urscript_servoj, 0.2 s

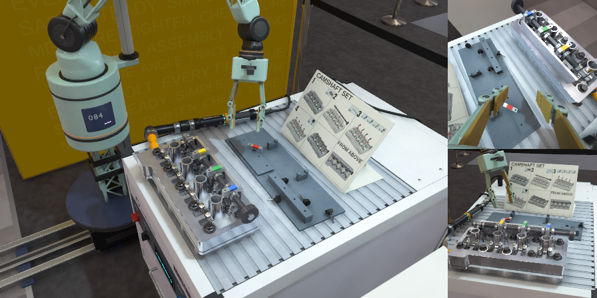R joints -48 41 114 133 -33 -49, 597 434 168, 31 -25 -92, -66 -75 -1, 82. Torso joints 143. Camera 1572 -217 995, -67 39 -63, 50 87 0
servoj([-0.8410, 0.7080, 1.9973, 2.3271, -0.5756, -0.8534])
rq_move(136)
set_torso([0.143])

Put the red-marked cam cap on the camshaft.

servoj([-0.8677, 0.7751, 1.8884, 2.4975, -0.6404, -0.8311])
